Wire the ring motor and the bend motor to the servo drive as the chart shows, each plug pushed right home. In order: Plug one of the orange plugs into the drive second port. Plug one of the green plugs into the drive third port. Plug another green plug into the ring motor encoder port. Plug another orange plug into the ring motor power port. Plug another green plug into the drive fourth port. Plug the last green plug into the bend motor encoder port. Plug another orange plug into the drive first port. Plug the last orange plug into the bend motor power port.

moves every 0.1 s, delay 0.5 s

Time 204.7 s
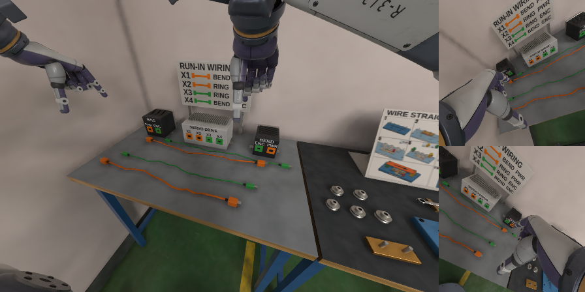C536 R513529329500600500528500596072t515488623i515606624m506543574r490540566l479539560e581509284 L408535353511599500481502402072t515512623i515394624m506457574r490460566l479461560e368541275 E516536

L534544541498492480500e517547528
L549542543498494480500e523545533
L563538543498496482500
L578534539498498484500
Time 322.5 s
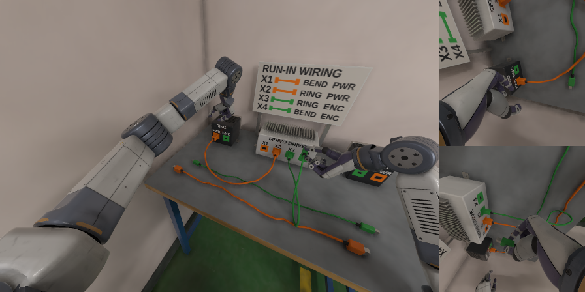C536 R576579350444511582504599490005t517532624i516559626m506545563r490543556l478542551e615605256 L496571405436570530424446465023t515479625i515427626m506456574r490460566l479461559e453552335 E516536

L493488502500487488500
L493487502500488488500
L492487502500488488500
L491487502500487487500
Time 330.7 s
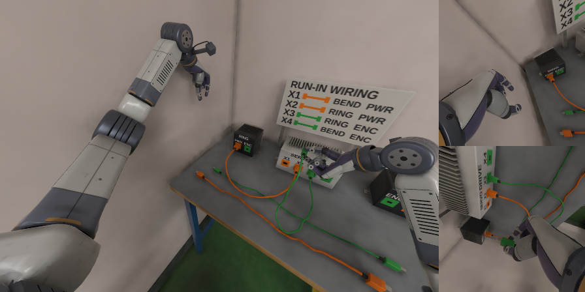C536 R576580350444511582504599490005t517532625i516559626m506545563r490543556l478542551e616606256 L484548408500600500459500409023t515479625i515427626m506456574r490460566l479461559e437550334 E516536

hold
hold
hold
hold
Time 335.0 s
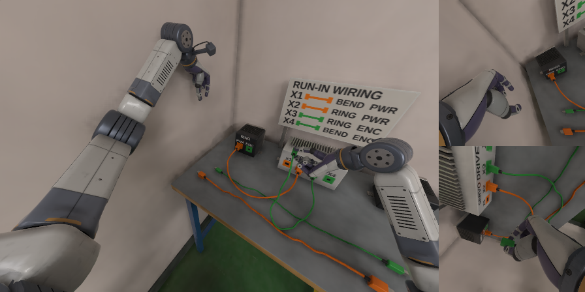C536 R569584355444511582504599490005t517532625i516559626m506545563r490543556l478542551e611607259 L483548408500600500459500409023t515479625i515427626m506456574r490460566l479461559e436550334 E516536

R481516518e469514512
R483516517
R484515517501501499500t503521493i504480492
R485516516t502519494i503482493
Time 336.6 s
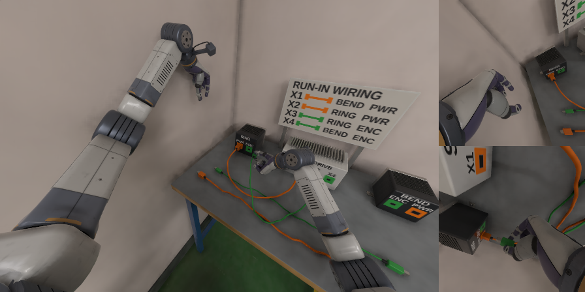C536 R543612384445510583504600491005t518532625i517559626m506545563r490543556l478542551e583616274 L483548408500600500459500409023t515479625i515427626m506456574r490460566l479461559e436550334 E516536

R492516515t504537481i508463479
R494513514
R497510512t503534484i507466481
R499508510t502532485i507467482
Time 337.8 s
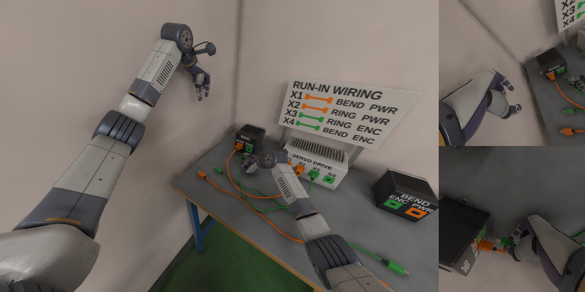C536 R533627401445510583504600491005t518532624i516559626m506546562r490543556l478542551e570611283 L483548408500600500459500409023t515479625i515427626m506456574r490460566l479461559e436550334 E516536

R501500502
R502500503501501499500
R503499505501502499500
R503499505501503499500
R503498506501503499500
R503499506500503498500
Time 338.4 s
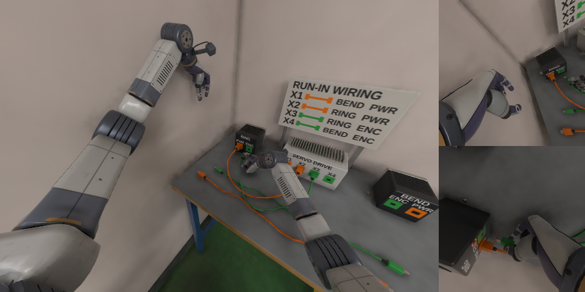C536 R533627401445510583504600491006t518532624i516559625m506546562r490543556l478542551e570611283 L483548408500600500459500409023t515479625i515427626m506456574r490460566l479461559e436550334 E516536

R503499507500502498500
R503500507501502499500e502495504
R503500506501502499500
R503500504500502499500
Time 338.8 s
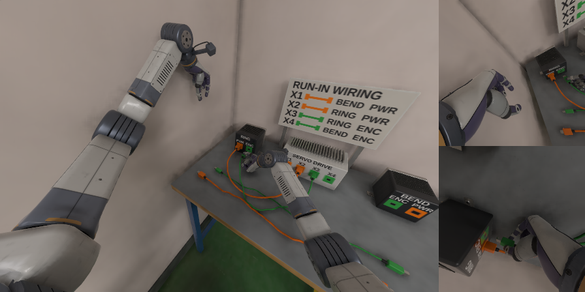C536 R535627403447509584505600493006t518532624i516559625m506546562r490543556l478542551e570610284 L483548408500600500459500409023t515479625i515427626m506456574r490460566l479461559e436550334 E516536

Re503496502
hold
R501500500
hold
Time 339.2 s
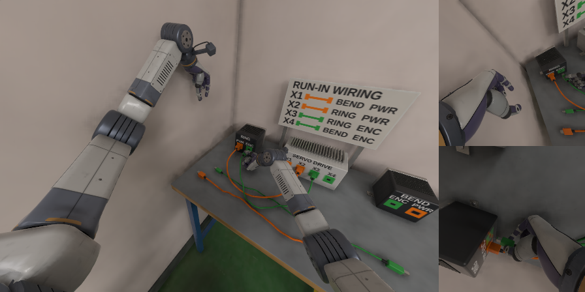C536 R536627405450510586507600493006t518532624i516559625m506546562r490543556l478542551e569608286 L483548408500600500459500409023t515479625i515427626m506456574r490460566l479461559e436550334 E516536

hold
hold
R501500500
R501500501501500500500
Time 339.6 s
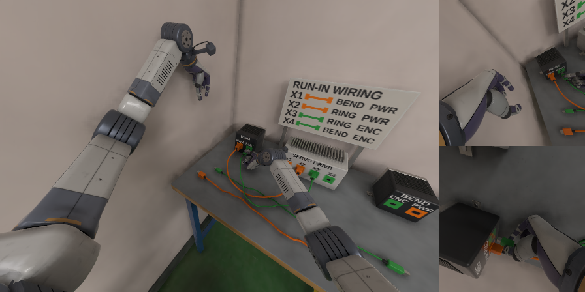C536 R537627407451510587508599493006t518532624i516559625m506546562r490543556l478542551e570607286 L484548408500600500459500409023t515479625i515427626m506456574r490460566l479461559e436550334 E516536

R502500502
R503501502501500500500
R503500503
R504500503501500501500
R503499503
R503500503
R502499504
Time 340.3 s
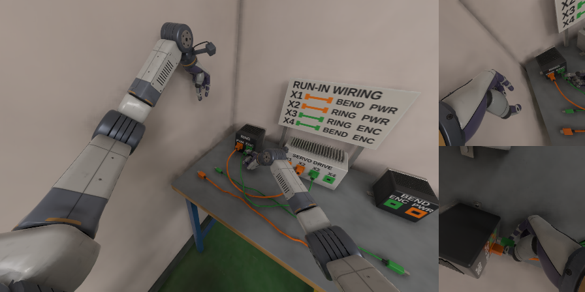C536 R537627407451509587508599494006t518532624i516559625m506546562r490543556l478542551e571606286 L483548408500600500459500409023t515479625i515427626m506456574r490460566l479461559e436550334 E516536

R502500504t499518494m500499501
R502500503
R502500503
R502499503t500522492i504477490
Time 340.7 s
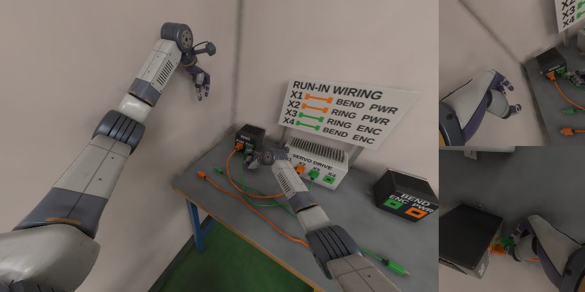C536 R539627408451508587507600495006t518532624i516559625m506546562r490543556l478542551e571606287 L483548408500600500459500409023t515479625i515427626m506456574r490460566l479461559e436550334 E516536

R502499503t501525490i505473488
R502499503t502529488i505470485
Rt503531486i503466482
Rt505534483i507463479
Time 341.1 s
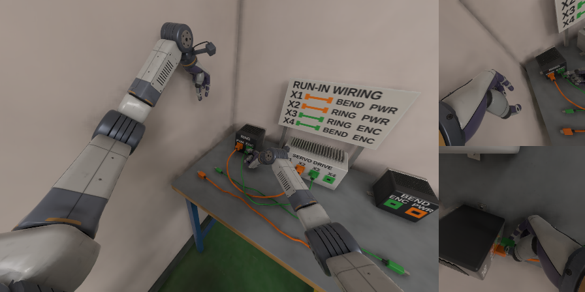C536 R540627409451508587507600495005t517532624i516559625m507545563r490543556l478542551e570605288 L483548408500600500459500409023t515479625i515427626m506456574r490460566l479461559e436550334 E516536

Rt505536482i508462478
hold
hold
R501499502
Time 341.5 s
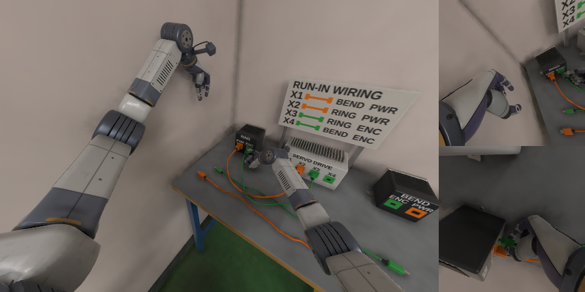C536 R540627410451508587507600495004t516533624i517560626m506545563r490543556l478542551e570604288 L483548408500600500459500409023t515479625i515427626m506456574r490460566l479461559e436550334 E516536

R502499503e503496502
R502499504
R503499504e505494503
R504499505
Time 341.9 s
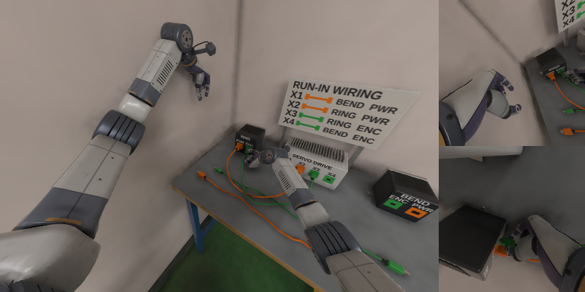C536 R540627410451508587507600495004t516534624i516560626m506545563r490543556l478542551e570604288 L484548408500600500459500409023t515479625i515427626m506456574r490460566l479461559e436550334 E516536

R505499505
R505499506
R505499507501501499500
R505499508t507535483
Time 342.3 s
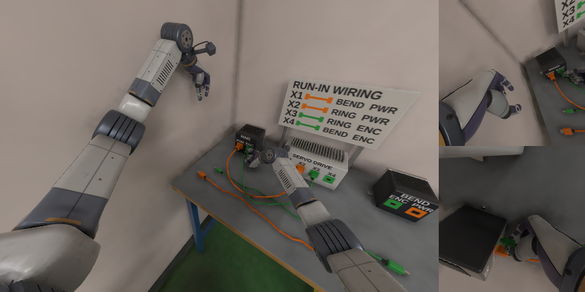C536 R540627411451508587507600495004t515534624i516560626m506545563r490543556l478542551e571603289 L483547408500600500459500409023t515479625i515427626m506456574r490460566l479461559e436550334 E516536

R506500508
R506500508
R507500508t505536482
R506500508
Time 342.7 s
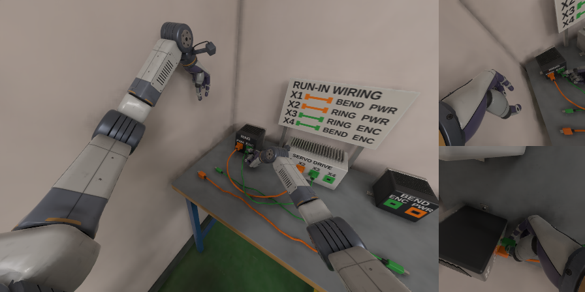C536 R541627411451508587507600495003t514534624i515560626m507545563r490543556l478542551e572602290 L484547408500600500459500409023t515479625i515427626m506456574r490460566l479461559e436550335 E516536

hold
R506500507
hold
R506500507
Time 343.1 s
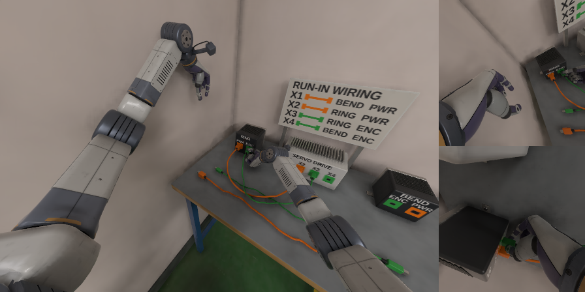C536 R541627412451508587507600495003t515534624i515560626m507545563r490543556l478542551e572601291 L484547408500600500459500409023t515479625i515427626m506456574r490460566l479461559e436550335 E516536

hold
hold
hold
R504500505
R503500504
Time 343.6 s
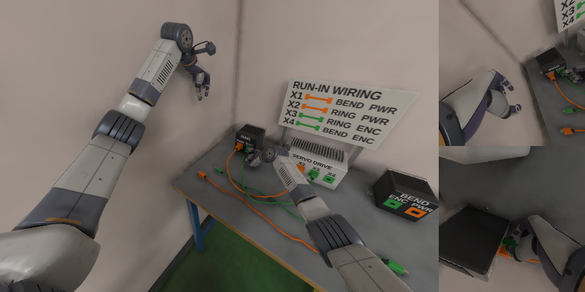C536 R542627413451508587507600495003t513534623i515560626m507545563r490543556l478542551e571600291 L484547408500600500459500409023t515479625i515427626m506456574r490460566l479461559e436550335 E516536

R503500503
R502500501
R501500500
R501500500
R500500499
R500500498
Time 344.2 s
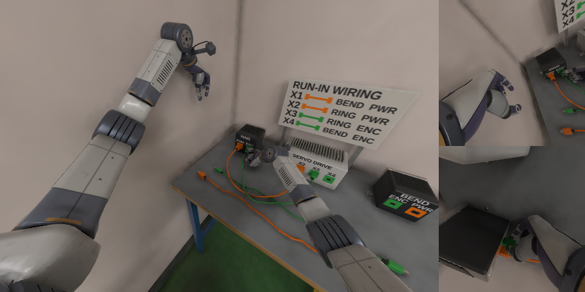C536 R541627413451508587507600495003t513534623i515560626m507545563r490543556l478542551e571600291 L484547408500600500459500409023t515479625i515427626m506456574r490460566l479461559e436550335 E516536

hold
hold
hold
hold
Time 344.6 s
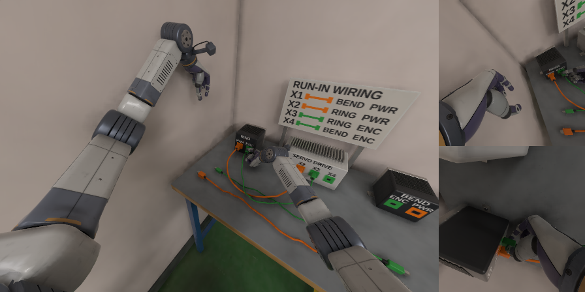C536 R541626412451508587507600495003t514534624i515560626m507545563r490543556l478542551e571601290 L483547408500600500459500409023t515479625i515427626m506456574r490460566l479461559e436550334 E516536

hold
hold
hold
hold
R499500498t503536482
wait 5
R500500499t501519493i504479492
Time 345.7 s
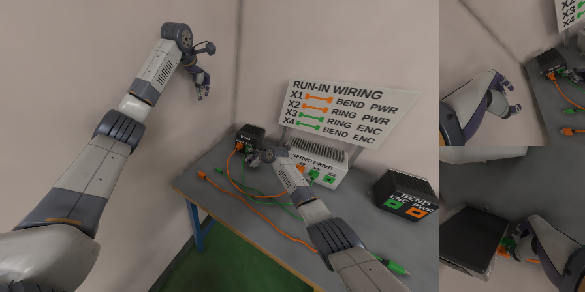C536 R541626411452508587508600495003t515534624i516560626m507545563r490543556l478542551e571602289 L483548408500600500459500409023t515479625i515427626m506456574r490460566l479461559e436550334 E516536

R500500500t500499500i500499500
Rt500498500i499502500
Rt500496500i499504500
Rt500491500i499509499m500500502r500499502l500499501
Rt500491500i499509499m500497504r500496504l501497503
Rt500495500i500505499m500500505r500499505l500499504
Ri500501500m500500506r500499503l501499506
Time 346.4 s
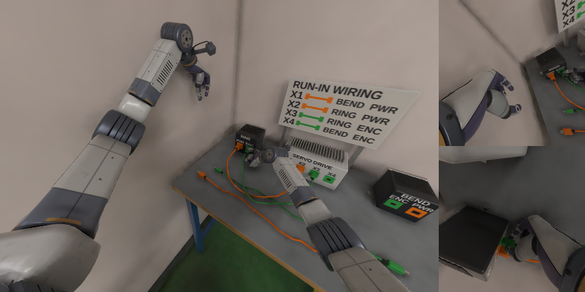C536 R541627412452508587508600495006t515532624i516561626m507545563r490543556l478542551e572602290 L483547408500600500459500409023t515479625i515427626m506456574r490460566l479461559e436550334 E516536

Rm500500506r500501505l501499505
R503500497m500500502
R507500491i500499500m500500502l500500502
R510499485m500500502r500500502
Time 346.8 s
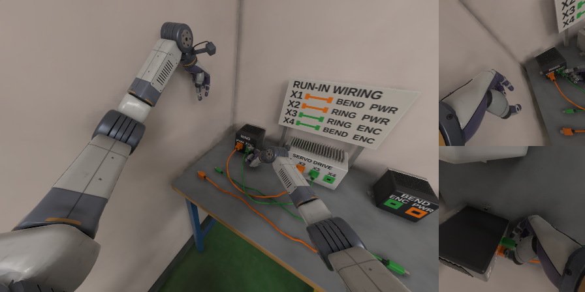C536 R541626412451508587508600495018t515524624i515570625m507543566r490541558l478540553e571602289 L483547408500600500459500409023t515479625i515427626m506456574r490460566l479461559e436550334 E516536

R510498481l500500501e519514484
R508493479500499499500m500500502r500499501
R504485478501496495500r500499501
R500474478502494491500
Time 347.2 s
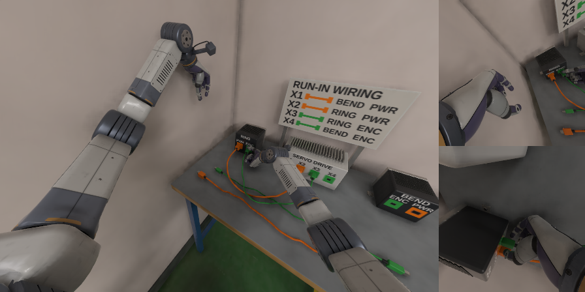C536 R542626411452508587508600495019t515523624i515571625m507543571r490541564l479539558e572602289 L483548408500600500459500409023t515479625i515427626m506456574r490460566l479461559e436550334 E516536

R496466478502493489500
R494467480502493487500
R493478486502492486500
R491488491502491485500e508489504
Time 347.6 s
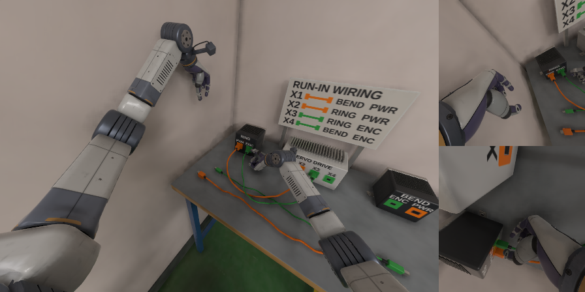C536 R545624403451508587509599496018t515523624i515570625m507543573r490541565l478539559e579607283 L483547408500600500459500409023t515479625i515427626m506456574r490460566l479461559e436550334 E516536

R489492494502491485500
R488492495502491485500
R488494496502491485500
R487493497502491485500
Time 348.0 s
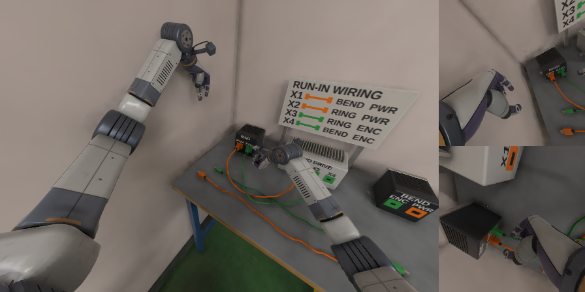C536 R544613394445515582526597500018t515523624i515570625m507543574r490540566l479539559e585607281 L483547408500600500459500409023t515479625i515427626m506456574r490460566l479461559e436550334 E516536

R485494498502491485500
R485494500502491485500
R485495500502491485500
R486495500502491485500
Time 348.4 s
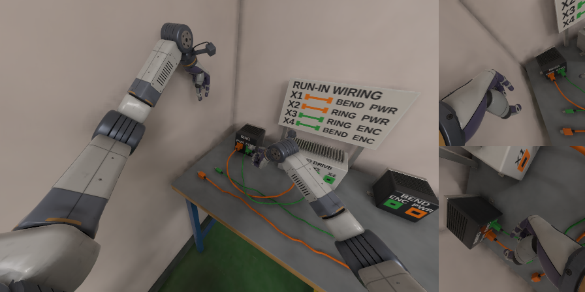C536 R539610391439525575545589507018t515523624i515570625m507543574r490540566l479539559e588604282 L483548408500600500459500409023t515479625i515427626m506456574r490460566l479461559e436550334 E516536

R485496500502491485500
R484496500502491485500e495486510
R484497500502492484500
R484497499502492484500
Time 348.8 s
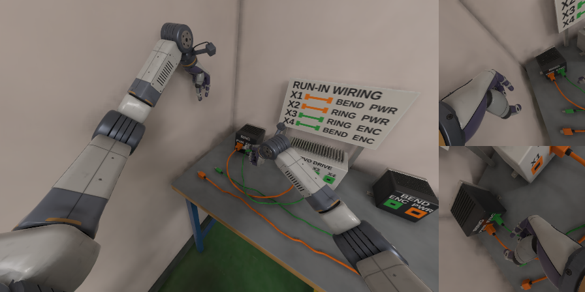C536 R533608390436536568561577516018t515523624i515570625m507543574r490540566l479539559e586600286 L483548408500600500459500409023t515479625i515427626m506456574r490460566l479461559e436550334 E516536

R484498499502491485500
R484499498502491485500
R485499497502491485500
R484501495502491485500
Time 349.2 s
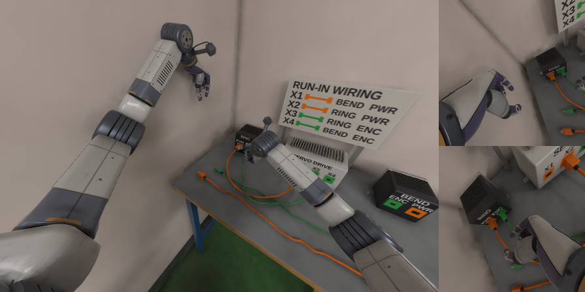C536 R527607390437548561574562527018t515523624i515570625m507543574r490540566l479539559e584595289 L483548408500600500459500409023t515479625i515427626m506456574r490460566l479461559e436550334 E516536

R484502495502491485500
R483504495502492485500e493491506
R481505495502491485500
R481506496502491485500
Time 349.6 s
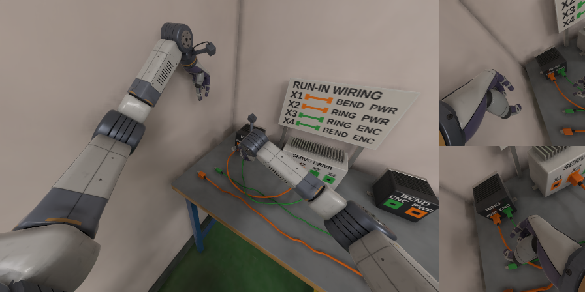C536 R521606389442559556581544538018t515523624i515570625m507543574r490540566l479539559e581590293 L483548408500600500459500409023t515479625i515427626m506456574r490460566l479461559e436550334 E516536

R482508496502491485500
R483509496502491485500
R485511496503491485500
R486512496502492486500e491492504
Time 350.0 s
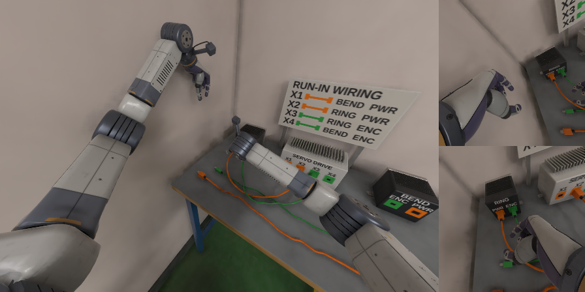C536 R514608387449570551583525549018t515523624i515570625m507543574r490540566l479539559e578587295 L483547408500600500459500409023t515479625i515427626m506456574r490460566l479461559e436550334 E516536

R487513497502492486500e492486506
R489513499502493488500
R491515500501495492500e492496503
R494516500500498496500
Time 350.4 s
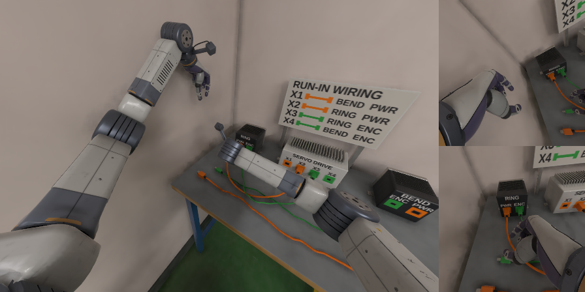C536 R508611385459578547580506560018t515523624i515570625m507543574r490540566l479539559e573584297 L484547408500600500459500409023t515479625i515427626m506456574r490460566l479461559e436550334 E516536

R496519501500499498500
R497520500
R498518501
R498512501
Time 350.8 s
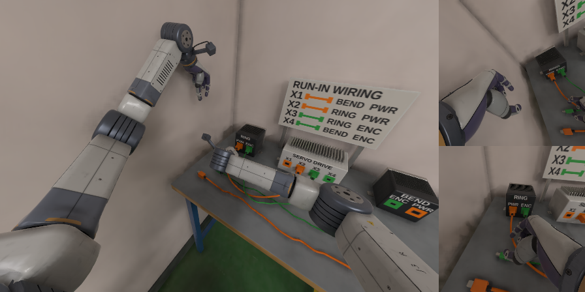C536 R503617384468583545572490568018t515523624i515570625m507543574r490540566l479539559e570581299 L483547408500600500459500409023t515479625i515427626m506456574r490460566l479461559e436550334 E516536

R499505500
hold
hold
hold
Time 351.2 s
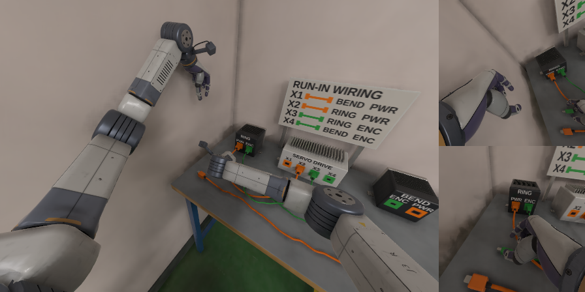C536 R501624385470584545571488569018t515523624i515570625m507543574r490540566l479539559e567583299 L483547408500600500459500409023t515479625i515427626m506456574r490460566l479461559e436550334 E516536

R500501500
R500503500
R500505500
R500506500
R500507500
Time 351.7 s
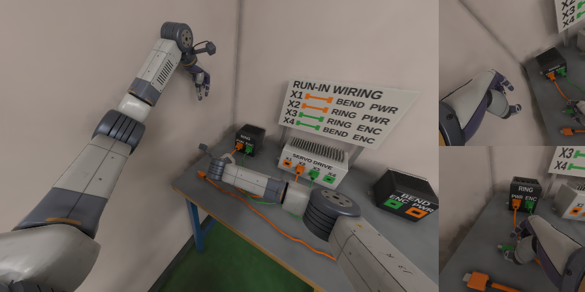C536 R501626385470584545571488569018t515523624i515570625m507543574r490540566l479539559e566585299 L484547408500600500459500409023t515479625i515427626m506456574r490460566l479461559e436550334 E516536

R500507500
R500506500
R500505500
R499506500500501500500e498500500
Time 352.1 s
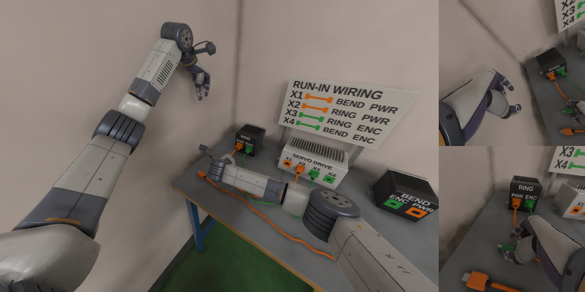C536 R501628385470584545571488569018t515523624i515570625m507543574r490540566l479539559e566585298 L483547408500600500459500409023t515479625i515427626m506456574r490460566l479461559e436550334 E516536

R499506500
R500506500
R500506500
R500506499
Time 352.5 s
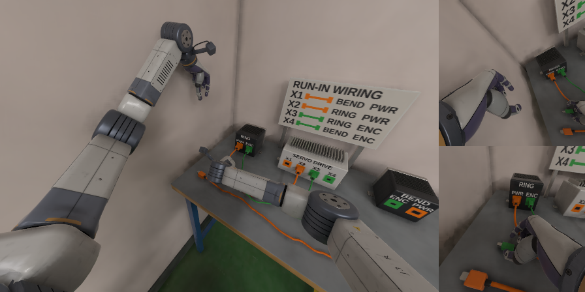C536 R501630385470584545571488569018t515523624i515570625m507543574r490540566l479539559e566587298 L483547408500600500459500409023t515479625i515427626m506456574r490460566l479461559e436550334 E516536

R500506499
hold
R500502500
hold
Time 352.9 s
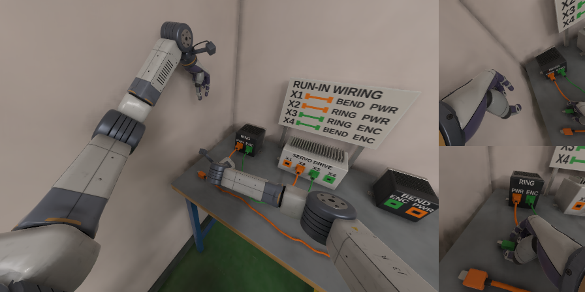C536 R501633385470584545572488569018t515523624i515570625m507543574r490540566l479539559e565587298 L483547408500600500459500409023t515479625i515427626m506456574r490460566l479461559e436550334 E516536

hold
Rt499504500i500495500
hold
Ri500495500
Rt499503500i500495500
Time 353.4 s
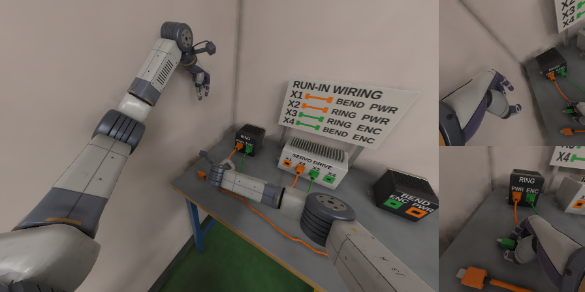C536 R501634384470584545572488569018t516524624i515570625m507543574r490540566l479539559e565588298 L484547408500600500459500409023t515479625i515427626m506456574r490460566l479461559e436550334 E516536

Rt499503500i500495500
Rt499503500i500495500
Rt499504500i501495500
hold
Rt500512497i502487496m500500499r500500499l500500499
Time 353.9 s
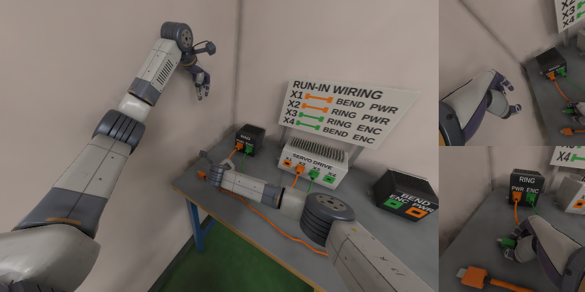C536 R501634384470584545572488569012t516527624i515565625m507543574r490540566l479539559e565588298 L484547408500600500459500409023t515479625i515427626m506456574r490460566l479461559e436550334 E516536

Rt502527490i505473488m500500497r500500497l501500497
Rt503534485i507466482
R500501501501500500500t502527490i505473488m500500497r500500497l501501497
Rt501518494i504481492m500500497r500500497l501501497
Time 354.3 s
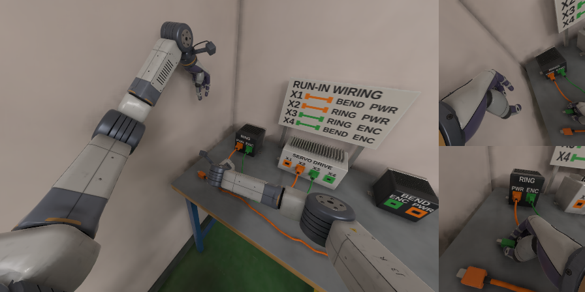C536 R501634384470584545572488569007t516530624i516560626m507543574r490540566l479539559e565588298 L483547408500600500459500409023t515479625i515427626m506456574r490460566l479461559e436550334 E516536

R500500500t501520493i504479491m500500497
Rt501524491i503475489m500500497r500500497l500500498
Rt500519494i499480492m500500497l500500498
Rt502522493i500478491m500500497r500501497l500500498
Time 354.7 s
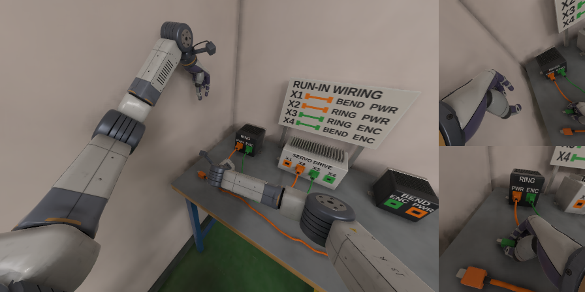C536 R501635384470584545572488569004t516532624i516558625m507543571r490540563l479539557e565588297 L483547408500600500459500409023t515479625i515427626m506456574r490460566l479461559e436550334 E516536

R497498495t502526490i504473487m500500497l500501498
R494495489t502523492i505476490m500500497r500501498
R491490482t502519494i504480492m500501498r500501498
R490487477l500501499e504496500
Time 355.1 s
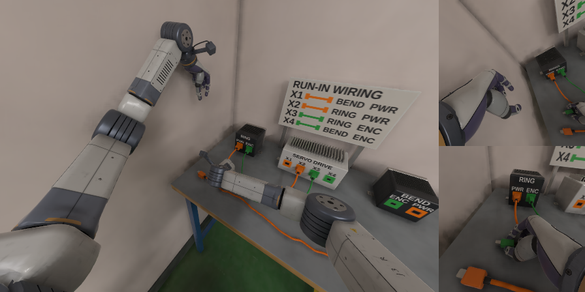C536 R501634384470584546572488569004t515531624i519558626m507544567r490540560l479540554e565588297 L483547408500600500459500409023t515479625i515427626m506456574r490460566l479461559e436550334 E516536

R489487473m500501499r499501499
R489487470t502521493i502478491r499502499
R489489466t503525491i502474489e504501500
R491489464t504529488i504471486
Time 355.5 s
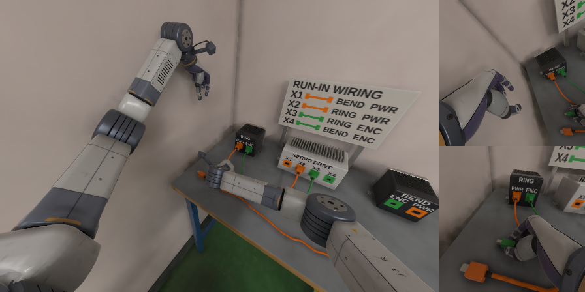C536 R499633381470584546572488569005t515531624i516558626m507544564r490541557l479541552e565589297 L483547408500600500459500409023t515479625i515427626m506456574r490460566l479461559e436550334 E516536

R494490463t505533486i507468483
R497490463t505536483i507465480e506501498
R501489467t506539481i508462477
R504486471
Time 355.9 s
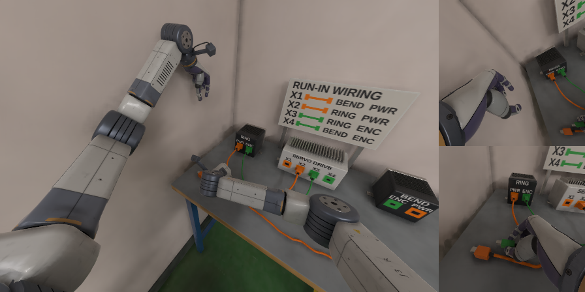C536 R495629370470584546572488569006t514531624i515558626m507545563r490543556l478542551e567589297 L483548408500600500459500409023t515479625i515427626m506456574r490460566l479461559e436550334 E516536

R507484476
R510481479
R513478481e513491501
R514475481
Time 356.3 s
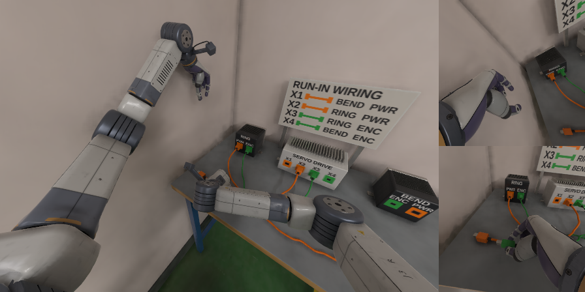C536 R493624355470584546572488569005t514531624i516557626m507545562r490543556l478542551e569589296 L484548408500600500459500409023t515479625i515427626m506456574r490460566l479461559e436550334 E516536

R515474484
R515474486
R513479490
R509485493t505537482i507464479e507491501
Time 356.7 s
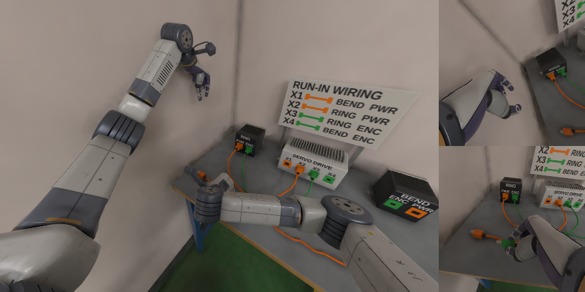C536 R496617345470584546572488569005t514531624i516557626m507545562r490543556l478542551e573589296 L483548408500600500459500409023t515479625i515427626m506456574r490460566l479461559e436550334 E516536

R505492497t505533485i507467482
R502497499t504526490i505474488m500501499l500500499
Rt503519494i503480492
hold
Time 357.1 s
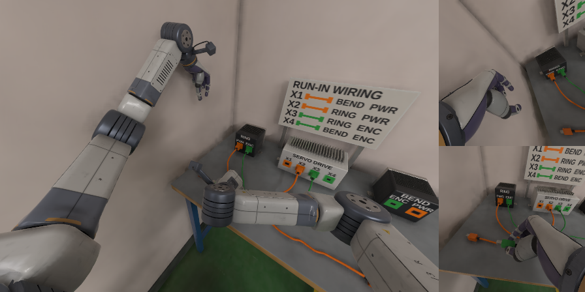C536 R502607339470584546572488569005t514531624i516557626m507545562r490543556l478542551e579585296 L483547408500600500459500409023t515479625i515427626m506456574r490460566l479461559e436550334 E516536

Rm500500501l500500501
hold
R503499499
R510496499499501502500
